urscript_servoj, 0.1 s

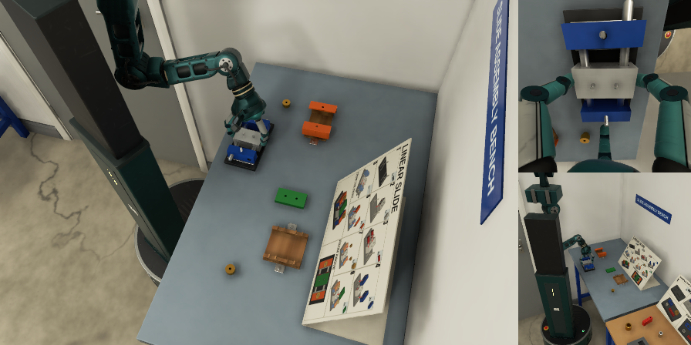R joints 46 -17 117 -31 -75 -128, 212 -214 45, 1 0 -100, 12 99 0, 111, tips 0 -55 154, 48 28 153, -70 40 153. Torso joints 844. Base. Camera -325 -876 1128, 34 42 -84, 70 -71 -6
servoj([0.8028, -0.2900, 2.0488, -0.5391, -1.3081, -2.2311])
rq_move(64)
set_thumb([0.000, -0.055, 0.154])
set_index([0.048, 0.028, 0.153])
set_middle([-0.070, 0.040, 0.153])
set_torso([0.844])
set_base([0.000, 0.000, 0.0000])

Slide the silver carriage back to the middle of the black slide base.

servoj([0.8028, -0.2845, 2.0450, -0.5383, -1.3115, -2.2327])
rq_move(90)
set_thumb([0.000, -0.048, 0.154])
set_index([0.037, 0.022, 0.152])
set_middle([-0.069, 0.040, 0.153])
set_base([0.000, 0.000, -0.0004])
